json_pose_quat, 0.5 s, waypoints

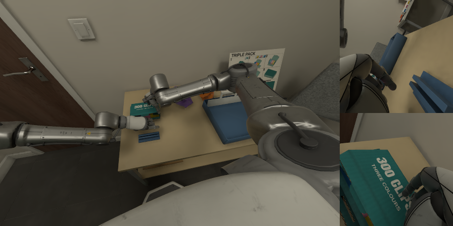R 593 -99 64, -15 -8 -99, 94 31 -17, 64, tips 10 0 133, 11 115 131, 7 47 81, -11 43 71. L 486 -48 38, 26 -50 -82, 47 81 -35, 50, tips 11 -6 134, 16 -96 136, 7 -47 80, -11 -44 71. Base. Camera 124 -28 591, 59 -23 -78, -36 -93 0
{"right": {"position": [0.593, -0.099, 0.064], "rotation": [0.039, -0.584, -0.807, 0.075], "gripper": 0.064, "thumb": [0.010, 0.000, 0.133], "index": [0.011, 0.115, 0.131], "middle": [0.007, 0.047, 0.081], "ring": [-0.011, 0.043, 0.071]}, "left": {"position": [0.486, -0.048, 0.038], "rotation": [0.189, 0.208, 0.932, -0.229], "gripper": 0.050, "thumb": [0.011, -0.006, 0.134], "index": [0.016, -0.096, 0.136], "middle": [0.007, -0.047, 0.080], "ring": [-0.011, -0.044, 0.071]}, "base": [0.000, 0.000, 0.000]}

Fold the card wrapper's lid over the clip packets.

{"right": {"position": [0.584, -0.099, 0.038], "rotation": [0.027, -0.576, -0.816, 0.041], "gripper": 0.049, "index": [0.023, 0.090, 0.138], "ring": [-0.011, 0.044, 0.071]}, "left": {"position": [0.487, -0.047, 0.038], "rotation": [0.191, 0.203, 0.932, -0.231], "thumb": [0.011, -0.005, 0.134], "ring": [-0.011, -0.043, 0.071]}, "base": [0.000, 0.000, 0.001]}
